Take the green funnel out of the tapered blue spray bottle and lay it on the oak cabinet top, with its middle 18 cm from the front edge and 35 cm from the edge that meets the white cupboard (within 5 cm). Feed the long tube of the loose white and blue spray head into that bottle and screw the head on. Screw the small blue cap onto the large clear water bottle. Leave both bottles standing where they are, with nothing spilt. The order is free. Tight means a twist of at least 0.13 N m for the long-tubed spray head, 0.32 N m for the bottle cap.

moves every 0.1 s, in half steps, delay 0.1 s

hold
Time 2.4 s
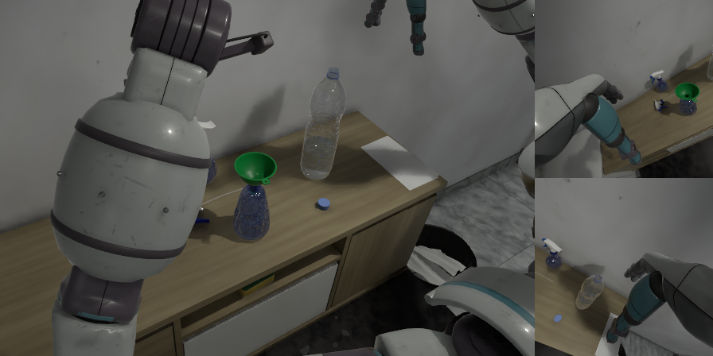C542 R578612495500600500446500584119t521487652i530630654m506630655e679627500 L473610394500600500554500416119t521514652i530370654m506370654e464644304

hold
Ri501500500m501500500
Ri503500500m502500500
Rm503500500
Ri503501500
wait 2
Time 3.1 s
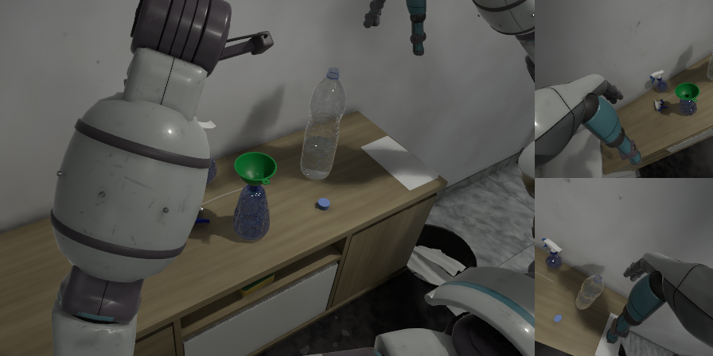C542 R578612495500600500446500584119t521486652i533630654m508630655e679627500 L473610394500600500554500416119t521514652i530370654m506370654e464644304

hold
R496506496500498500500i500497501 L503504506500502500500
R481532474500490500500t500503501i500494501m500496500e519490494 L521518532500512500500e502490493
R464562449500480500500t500507501i500491501m500493500e534476493 L543536564500524500500e502482490
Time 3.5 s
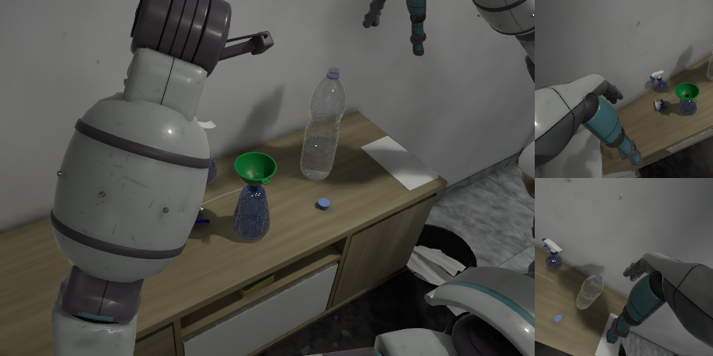C542 R578612495500600500445500584119t521486652i534630654m509630655e679627501 L473610394500600500554500416119t521514652i530370654m506370654e464644304

R460578436500474500500t500510501i500490500m500490500e537476493 L555548580500530500500e500482497
R459586432499472501500t500511501i500490500m500489500e516502499 L558552583501532499500e496498520
R457586433499472501500t500510500i500490500m500489500 L555552586501532499500e493514542
R456588435499474501500t500511500i500489500m500489500 L552552585501532499500e492522553
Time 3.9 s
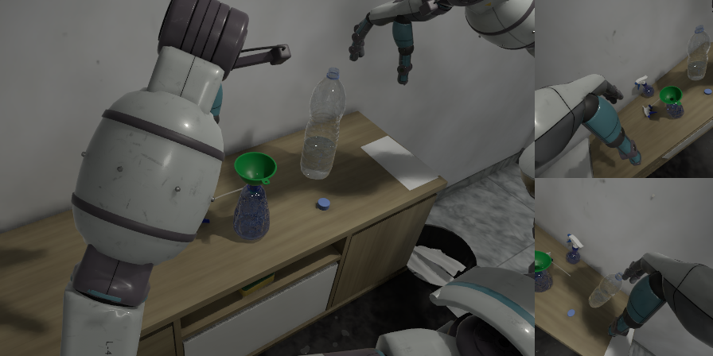C542 R570627483500600501432500574102t522496653i534617655m509620654e684624500 L483618408500600499537499407119t521514652i530370654m506370654e464641305

R454584433499474501500t500511500i500489500m500489500 L553552587501532499500
R457582430499472501500t500511500i500489500m500489500 L556550584501532499500
R461584435499472501500t500511500i500489500m500489500 L556550581501532499500
R465586445499474501500t500510500i500490500m500489500 L555550583501530499500
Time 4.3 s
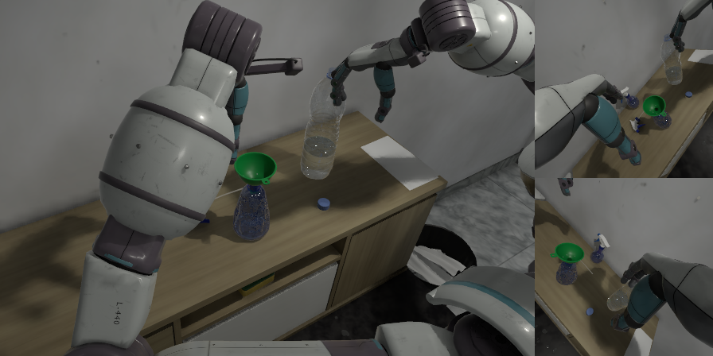C542 R561645469500600501420500559075t521509653i534604655m509606654e678632501 L494629426500600499514499401119t521514652i530370654m506370654e463646319

R472592464499480501500t500509500i500495500m500495500 L555552583501530499500
R479598481499486501500t500502500i500496500m500495500e496574501 L551554578501530499500e505530564
R489604500t500502500m500496500e507580499 L536570557503520500500e504534531
R494608511499498501500t500503500 L519582532503510500500e504538502
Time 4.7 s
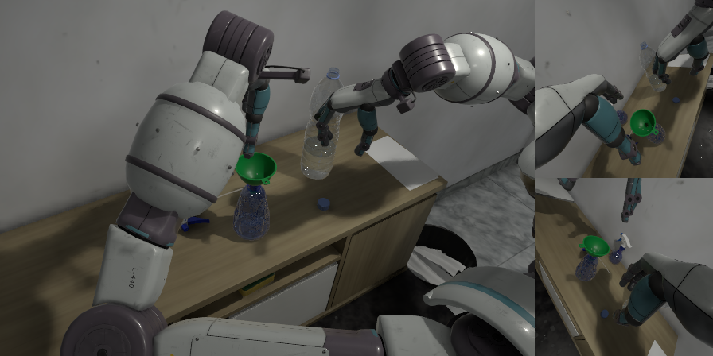C542 R555663460500600500412500547055t522520653i534595655m509597655e674645502 L505640443500600499492499400119t521514652i530370654m506370654e463652334

R495608518t500507499i500496499m500497499 L505558512
R496606525t500501500i500500499m500499500 L499522501
R500608533t500502500i500499500m500499500 L499502499500500500500
R504602534t500499500i500502500m500501500
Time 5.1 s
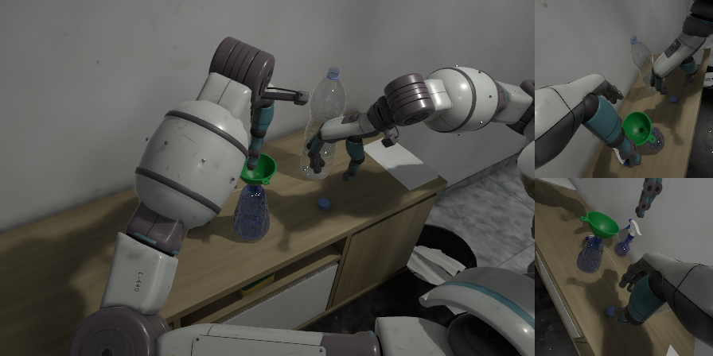C542 R554686464500600500411500546047t522524653i534591654m509593654e679659501 L507651448500600500488500401119t521514652i530370654m506370654e464658334

R502566523
R500526508i500501500 L500500500
hold
hold
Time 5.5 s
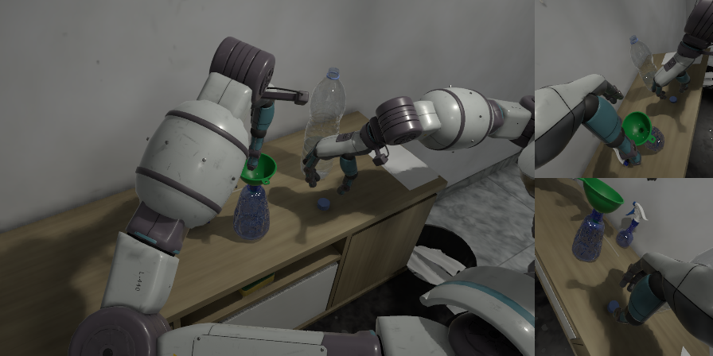C542 R554700469500600500411500546050t522523653i534593654m509593654e683667499 L508651448500600499487499401119t521514652i530370654m506370654e464658335

R501532507t500502500i500499500m500499500 L506532500t500499500i500501500m500502500
R501564513i499500500m501500500 L510566502t500498500m500501500
R502570511t500506500i500498500m500498500 L508576500501500499500t500494502i500504501m500503500
R500554506t500501500 L504560502t500499501i500501501
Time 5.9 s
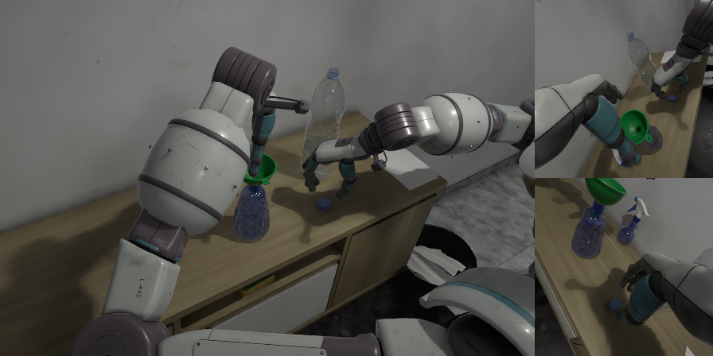C542 R554706470500600500411500546048t522524653i534593654m509593654e685670498 L509658447500600499487499401119t521512652i530372654m506371654e464661333

R501538501t500503500 L503544500
R500530500t500498500 L501534499
R500518500 L500522500
hold
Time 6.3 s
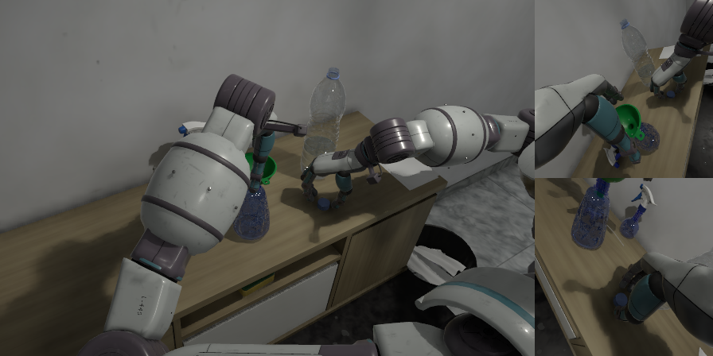C542 R554715471500600500411500546044t522527653i534591654m509592654e686675497 L509668448500600500488500401117t521511652i530374655m506373654e465665329

R500500500 L500500500
Rt500501500i500499500m500499500 Lt500497501i500499500m500502500
Rt500504500i500496500m500496500 Lt500494501i500502500m500505500
Lt500491501i500506500m500508500
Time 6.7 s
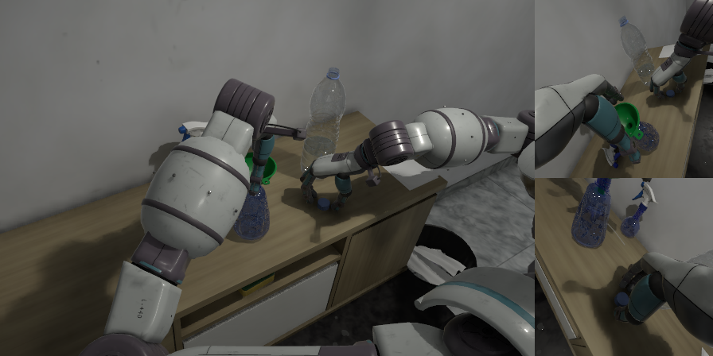C542 R554716471500600500411500546045t522525653i534591654m509591654e686675497 L509669448500600500488500401117t521511653i530375655m506373654e465666328

Rt500504500i500496500m500496500 Lt500489500i500509499m500510500
Rt500504500i500496500m500496500 Lt500492500i500509499m500511500
Ri500496500m500496500 Li500509499m500511500
Rt500503500i500496500m500496500 Lt500499498i500505500m500505500
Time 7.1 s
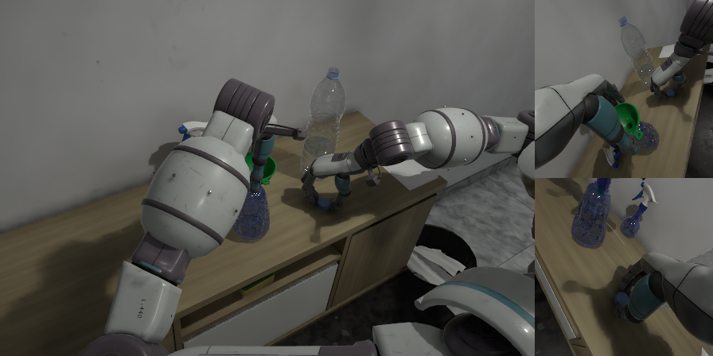C542 R554716471500600500411500546036t522530653i534586654m509586654e686675497 L509669448500600500488500401093t522498655i530384655m506384654e465666328

Rt500504500i500496500m500496500 Lt500495499i500506500m500505500
Ri500496500m500496500 Lt500496500i500505500m500504500
Rt499504500i500496500m500496500 Lt500495500
Rt499499500i500496500m500496500 Lt500498500m500501500
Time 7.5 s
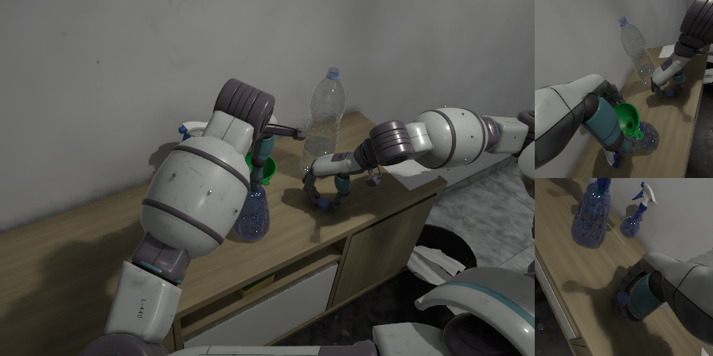C542 R554716471500600500411500546027t522534653i534581654m509581654e686675497 L509669448500600500488500401083t522495653i530392654m506391654e465666328

Rt500501500i499500500m501500500 Lt500492501i500503501m500501500
Rt501506498i499499499m500499499 Lt500488500i500506500m500503499
Rt502512497i499498499m500498499 Lt500488500i500507500
Rt501512497i500496499m499496498 Lt500488500i500508500m500505500
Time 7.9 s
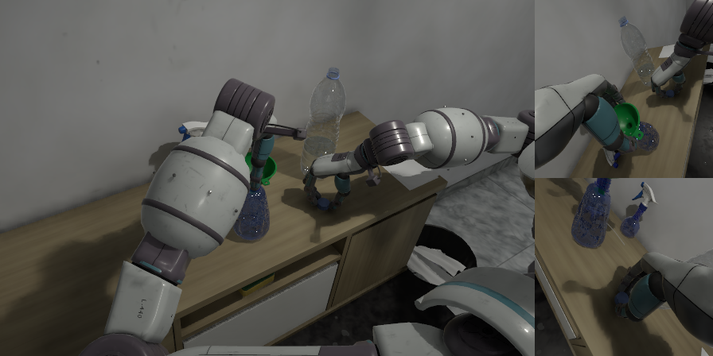C542 R554716471500600500411500546026t521534653i533580654m509580654e686675497 L509669448500600500488500401080t522493654i530393655m506391654e465666328

Ri500495499m500495498 Li500509500m500506500
Ri500494499
Li500507500
hold
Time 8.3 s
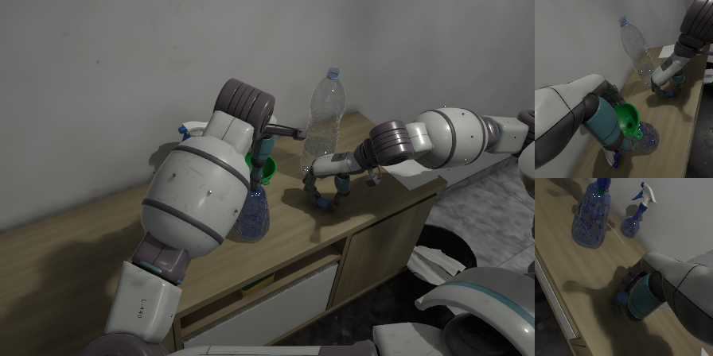C542 R554716471500600500411500546023t522536653i534580654m509580654e686675497 L509669448500600500488500401078t521492653i530395655m506393654e465666328

R500496500 L500496500t501491500i500505500m500504500
R500474497 L500474500t501492500m500503500
R500446494 L499448501i500504500e497472517
R502430493 L497432500t500493500
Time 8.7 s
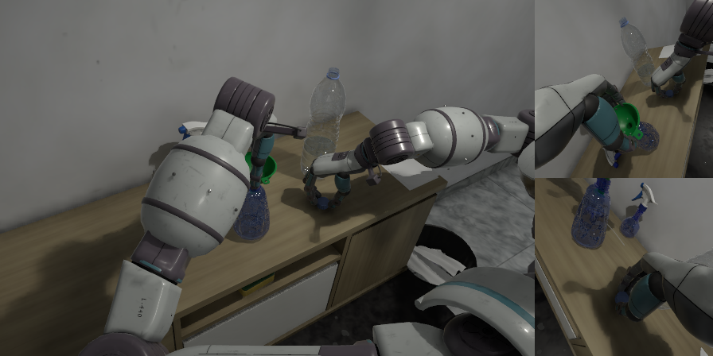C542 R554713470500600500411500546023t522536653i534580655m509580654e686673498 L509666448500600500487500401078t522492653i530395655m506393655e464663330

R502432493 L499436499
R502460496 L500462500
L499486501
R499500501
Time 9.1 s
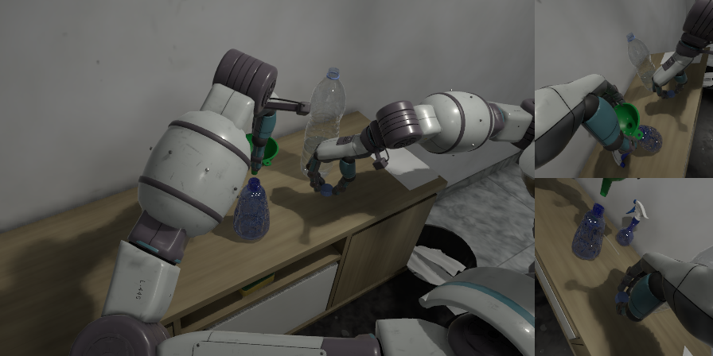C542 R554702469499600500411499546023t522536653i534580655m509580654e684668499 L509655447500600500488501401078t522492653i530395655m506393655e464660333

L500500500
hold
hold
R498456504500496500500 L461504484505488487500
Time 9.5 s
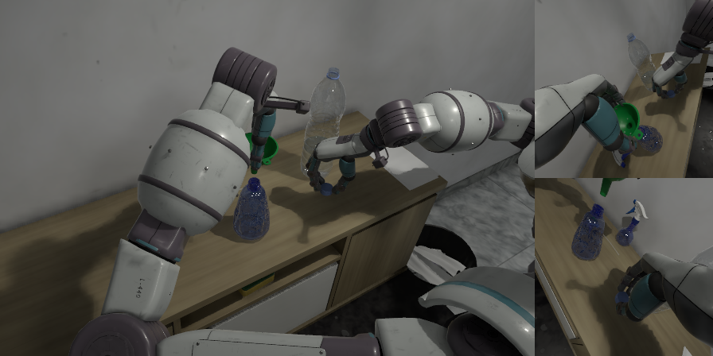C542 R554702469500600500411500546023t522536653i534580655m509580654e684668499 L509655448500600500488500401078t522492653i530395655m506393655e464660333

R500410508500494500500 L422508469510478472500
R497382506500494500500 L398508455514472465500
R497384500e481432509 L401508455514472465500
R498386504500496497500t502509498 L404512461513472467500
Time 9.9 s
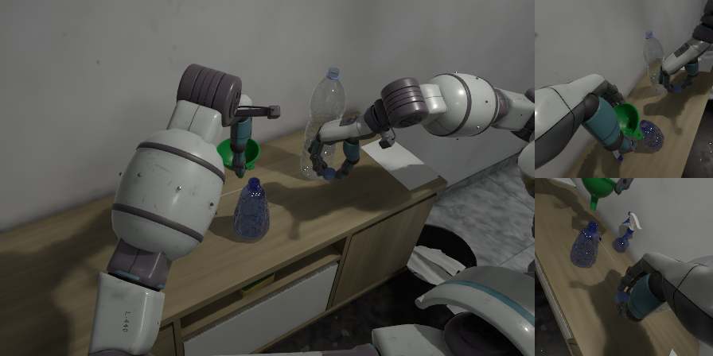C542 R554687470499600500410499543023t522536653i534580655m509580654e683661500 L497656443515599507501507400078t522492653i530395655m506393655e464662317

R498388510499494499500 L407520464511472465500e517484389
R498390513500494500500 L405528462511472465500
R498390518500494500500 L405534460513472467500
R499390531 L412542461512474469500
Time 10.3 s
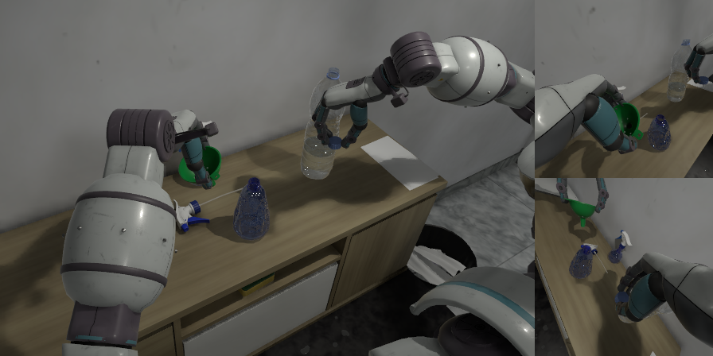C542 R554664472500600500408500540023t522536653i534580655m509580654e679648502 L478660435537591520523512403078t521492653i530395655m506393655e468660294

R497394541499496499500 L418552464510476472500
R497398547500494500500 L421562467511478474500
R495400551500494500500e486448497 L421570467511478474500
R496418561501494499500 L423574465510476472500
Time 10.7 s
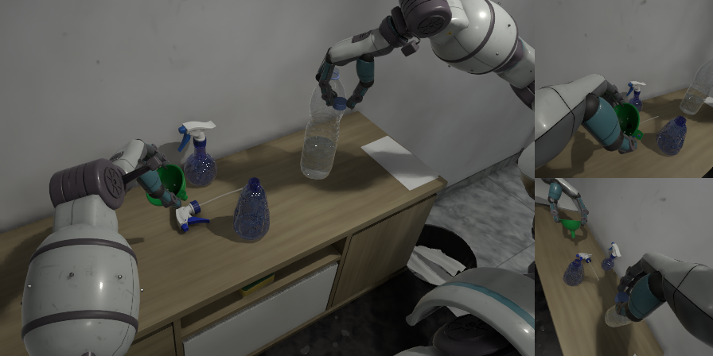C542 R553641480500600499407500536023t522536653i534580655m509580654e676637502 L461669428550579535542513410078t521492653i530395655m506393655e473654277

R497438573501494499500 L426576465510476472500
R497472593500492500500 L428578469510476472500
R495494603500492500500 L426578470510478472500
R497508571 L426580468510478472500
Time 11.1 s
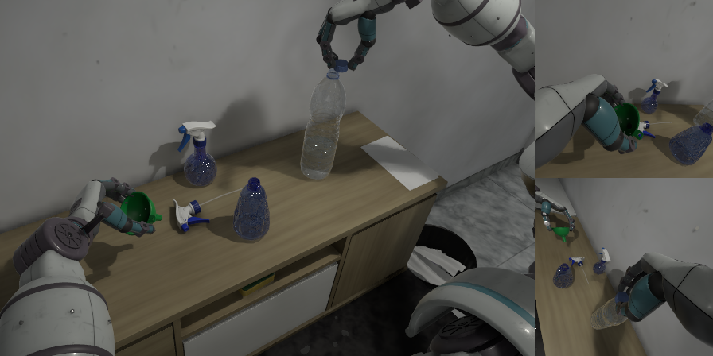C542 R553627497500600499405501531023t522536653i534580655m509580654e674632501 L444686421559563551560508421078t521492653i530395655m506393655e476649269

R498504527 L428578466509478475500
L436572469509480478500
L450564475508484482500
R501500499501500501500 L472552488503490489500
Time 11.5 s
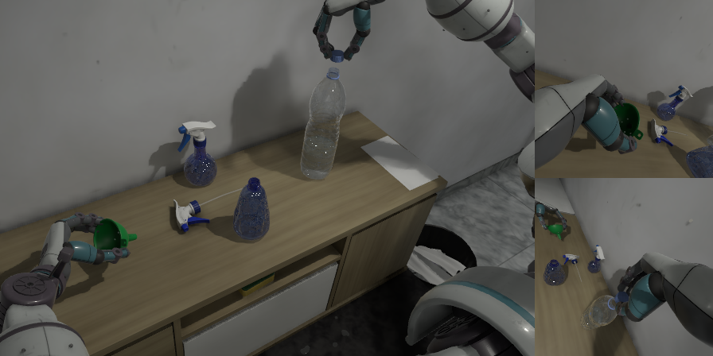C542 R552628503501600500404501529023t522536653i534580655m509580654e674633501 L429701415560548564572502431078t521492653i530395655m506393655e476653270

R501502501 L490540498
L499530501
L500526500
L500518500
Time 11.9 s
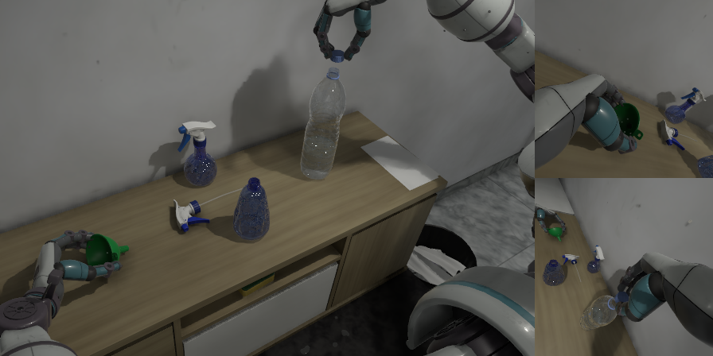C542 R552628504500600500404500529023t522536653i534580655m509580654e674633501 L427708414560546566574500433078t521492653i530395655m506393655e476656271

hold
Lt500493500i499504500
Lt500495500i499503500
Lt499497500i499502500m500501500
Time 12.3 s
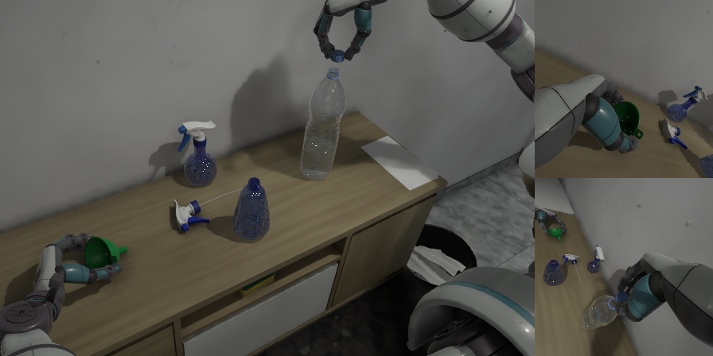C542 R552628504500600500404500529023t522536653i534580655m509580654e674633501 L427710414560546566574500433077t523491653i530395655m506394655e476657271

Lt499499500i500501500
Lt499500500i501500500m500499500
Lt500501500i501499500
Lt500501500i500499500m500498500
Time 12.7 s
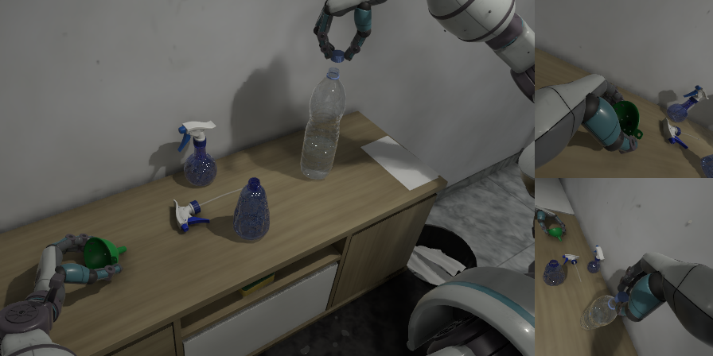C542 R552628504500600500404500529023t522536653i534580655m509580654e674633501 L427711414560546566574500433078t523492653i530395655m506393655e476657271

Lt500501500i500498500m500498500
Lt500503500i500497500m500496500
Lt499507500i500492500m500493500
Ri498494498 Lt499509500i500489500m500491500
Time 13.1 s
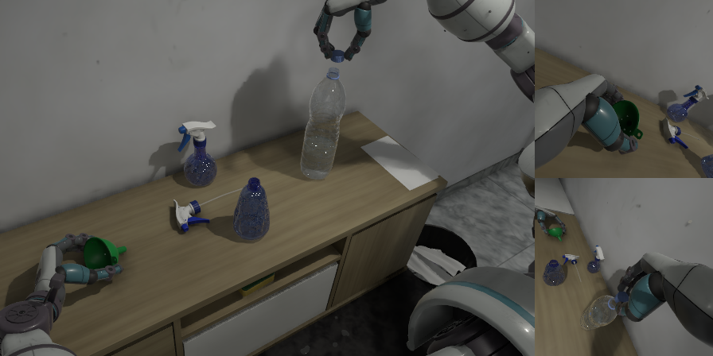C542 R552628504500600500404500529023t522536653i534580655m509580654e674633501 L427711414560546566574500433082t523494653i530393655m506391655e476657271

Lt499511500i499488500m500490500
Lt499511500i499491500m500489500
Lt500510499i500490500m500489500
Lt500507499i500491499m500490500
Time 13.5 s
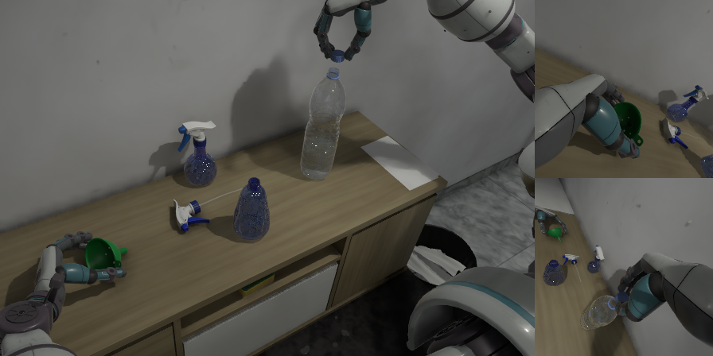C542 R552628504500600500404500529023t522536653i533579654m509580654e674633501 L427711414560546566574500433107t522506653i530379655m506379655e476657271

Lt500504499i500494499
hold
hold
L499496499
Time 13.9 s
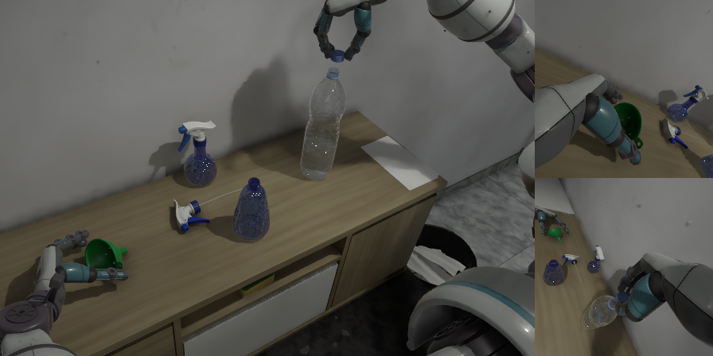C542 R552628504500600500404500529023t522536653i533579654m509580654e674633501 L427711414560546566574500433119t521514652i530370653m506370655e476657271

L489476485
L478454471501498499500
L495436483
L533426515503498497500
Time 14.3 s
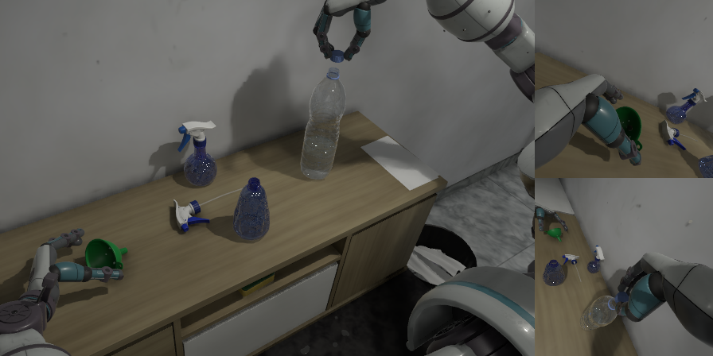C542 R552628504500600500404500529023t522536653i533579654m509580654e674633501 L424706411560546566574500433119t521514652i530370654m506370655e477654269

Rt500509498m500496499 L562418541504498496500
L571418544504498496500
L569420542504498496500
L569422545506498495500
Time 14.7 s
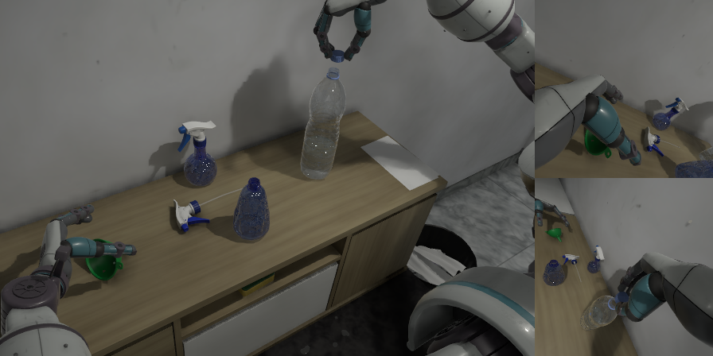C542 R552628504500600500404500529023t522536653i533579654m509580654e674633501 L434690417559543568575500434119t521514652i530370654m506370655e478644267

L569420548506498495500
L569418548506498497500
L566424545506498497500
L566436542504498496500
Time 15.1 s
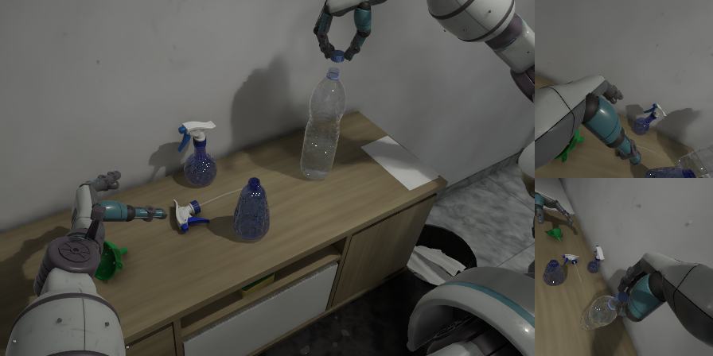C542 R552628504500600500404500529023t522536653i533579654m509580654e674633501 L449673427559538571577500436119t521514652i530370654m506370655e478640266

L564446539504498496500
L557458537
L552470536503500497500
L554476537503498497500
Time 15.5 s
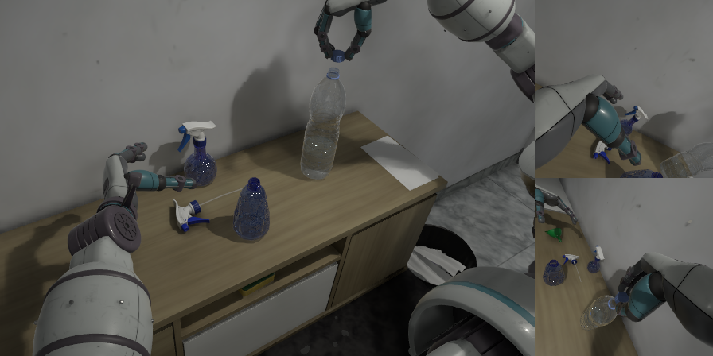C542 R552628503500600500404500529023t522536653i533579654m509580654e674633501 L462661435559536572577500437119t521514652i530370654m506370655e477644268

L568482546503498497500
L586488557503500497500
L595496562503500497500
L595498562503498497500
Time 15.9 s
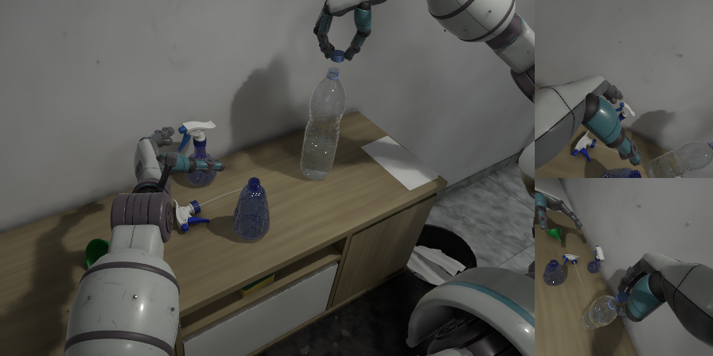C542 R552628503500600500404500529023t522536653i533579654m509580654e674633501 L476657444559533573578499437119t521514652i530370654m506370655e475661275

L594498560
L597498560504498499500
L595500562
L595504562503498497500e510586608
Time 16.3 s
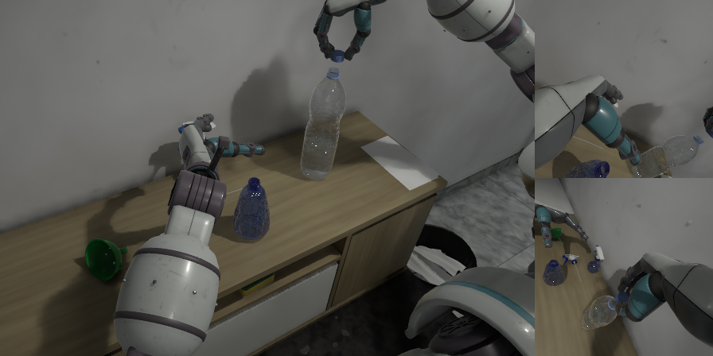C542 R552628503500600500404500529023t522536653i533579654m509580654e674633501 L496656457559531575578500438119t521514652i530370654m506370655e473682293

L595504562e514576612
L594500563501500499500e520570618
L595500564504500499500e528566621
L597502566504498499500e534562622
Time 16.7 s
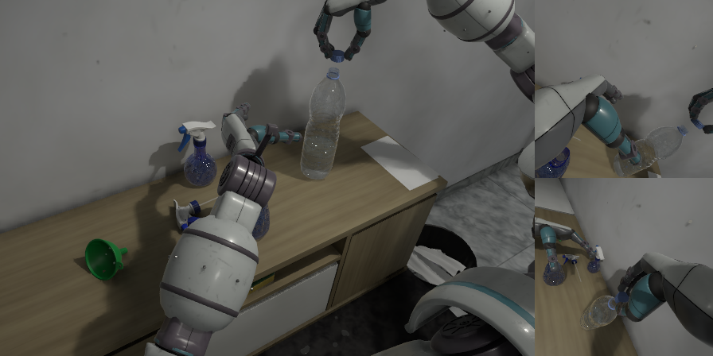C542 R552628503500600500404500529023t522536653i533579654m509580654e674633501 L516657470559529575579499439119t521514652i530370654m506370655e476699317

L595502564e541556620
L588498560501498499500e541544612
L557498537
hold
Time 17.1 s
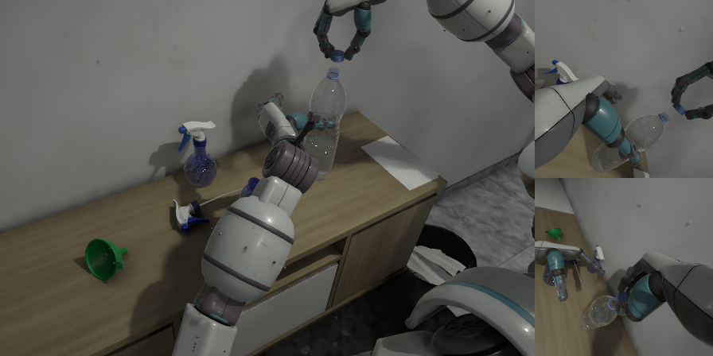C542 R552628504500600500404500529023t522536653i533579654m509580654e674633501 L535657484558527577580500440119t521514652i530370654m506370655e484710342

hold
hold
L500500500
hold
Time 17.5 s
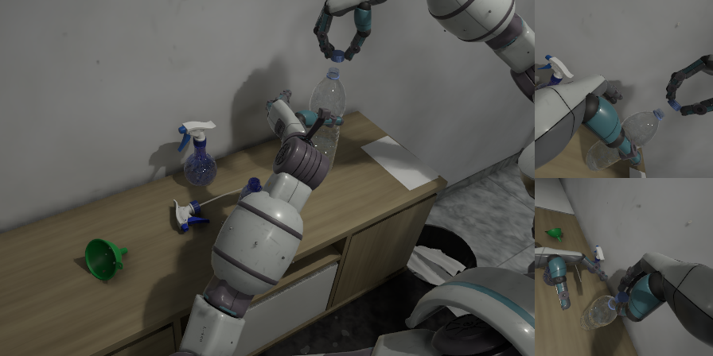C542 R552628503500600500404500529023t522536653i533579654m509580654e674633501 L538657485558526577580500440119t521514652i530370654m506370655e485711345

L508506512
R500500500 L520518530
L532528549501500499500
L535530555
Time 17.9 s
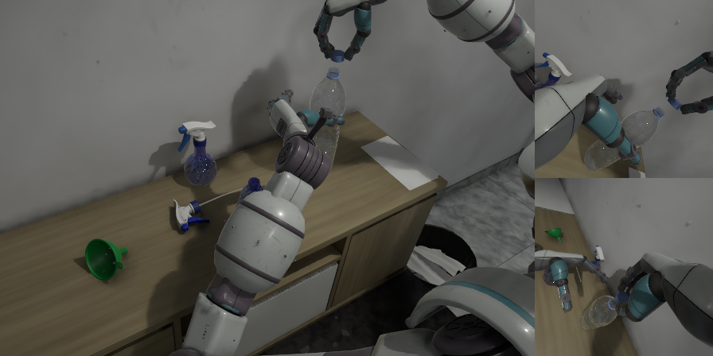C542 R552628503500600500404500529023t522536653i533579654m509580654e674633501 L540658488558526577580500440119t521514652i530370654m506370655e487713348

L533526551t500497501i500503501m500504500e530520544
L530520541t500495501i500505501m500505500
L524514532t500496501
L520512528500500500500t500497501i500503501
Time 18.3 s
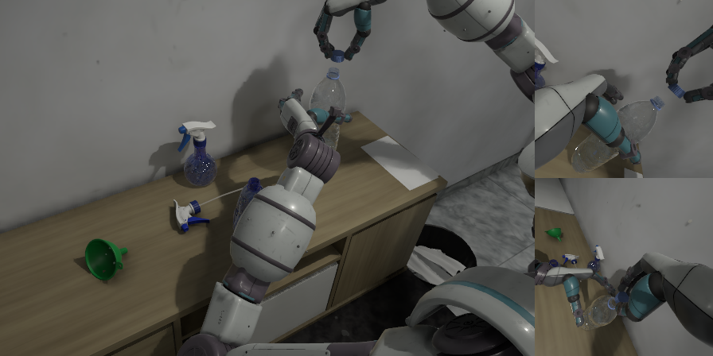C542 R552628504500600500404500529023t522536653i533579654m509580654e674633501 L547663499558526577580500440118t521511653i530373655m506373655e493717357

L516508520t500490502i500507501m500504500
Lt500499500i500501500m500501500
Li500499499m500501500
hold
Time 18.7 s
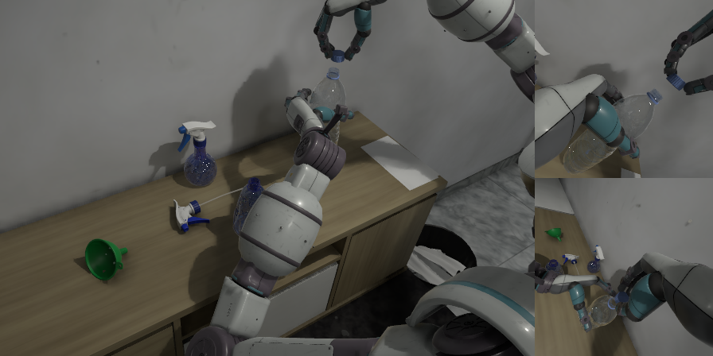C542 R552628504500600500404500529023t522536653i533579654m509580654e674633501 L550665503559526577580500439105t522504654i530380656m506376655e497719361

Lt500498500i500501500m500503500
L499500501t500495500i500505500m500504500
Lm500504500
Lt500496500i500504500m500504500
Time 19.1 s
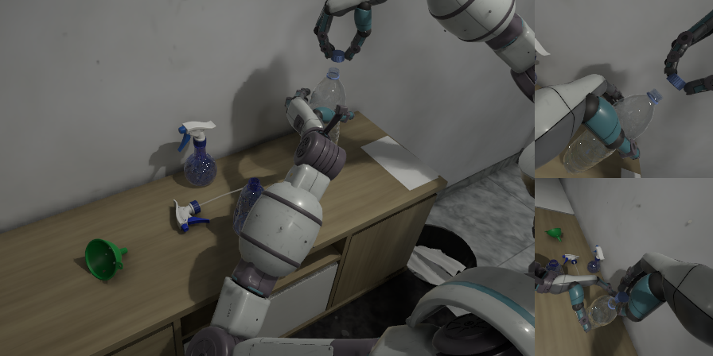C542 R552628504500600500404500529023t522536653i533579654m509580654e674633501 L550665503558526577580500440104t522504654i530380655m506379655e497719361

Lt500496500i500504500m500504500
Lt500496500i500504500m500505500
Lt500496500i500504500m500505500
Lt500496500i500504500m500505500
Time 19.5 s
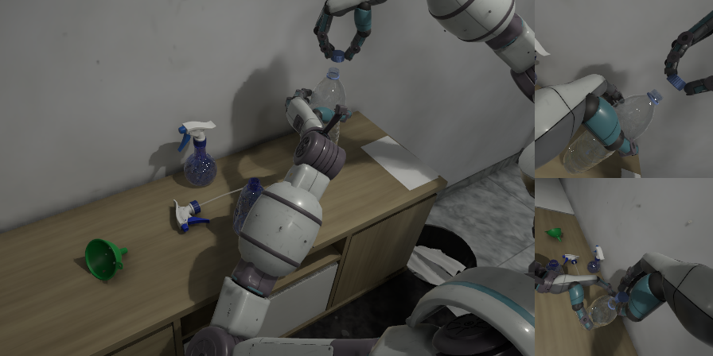C542 R552628504500600500404500529023t522536653i533579654m509580654e674633501 L550665503558526577580500440095t522500653i530384655m506383655e497719361

Lt500496500i500504500m500505500
Lt500496500i500504500m500505500
Lt500501500i500504500m500505500
Li500504500m500505500
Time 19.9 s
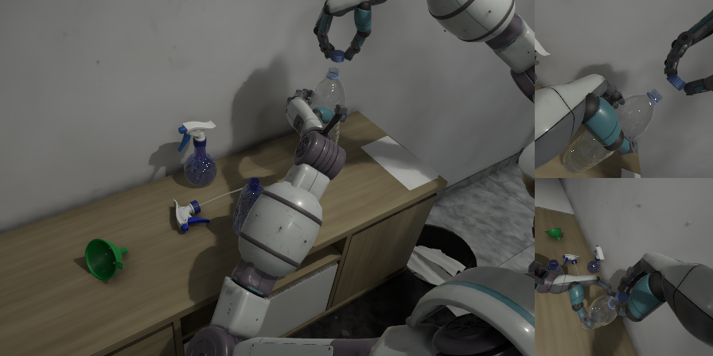C542 R552628504500600500404500529023t522536653i533579654m509580654e674633501 L550665503558526577580500440086t522496653i530389655m506389655e497719361

Ri500495498m499496498 Li500504500m500505500
Li500504500m500505500
Lt500495500m500502499
Lt500481500i500510500m500504499
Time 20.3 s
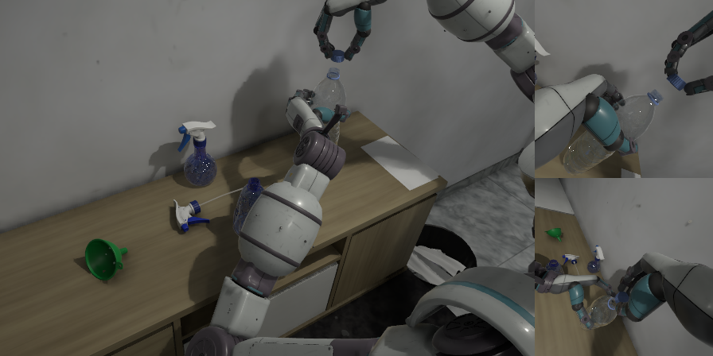C542 R552628504500600500404500529023t522536653i534579654m508579653e674633501 L549665503558526577580500440084t522498653i530393655m506395655e497719361

Lt501468498i500517499m500508498
Lt502466497i500520498m500511498
Lt502466497i500523498m500514498
R499504499 Lt502466496i500524497m500514498
